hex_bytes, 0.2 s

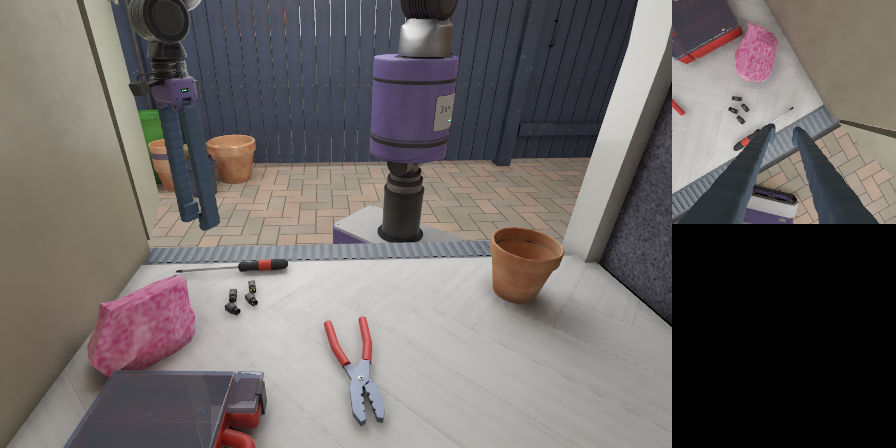R -327 399 789, 0 100 0, -81 0 58, 46. Camera 1043, 0 47 88, 100 0 0

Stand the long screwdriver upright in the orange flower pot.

8507E48647FC8019BCC21
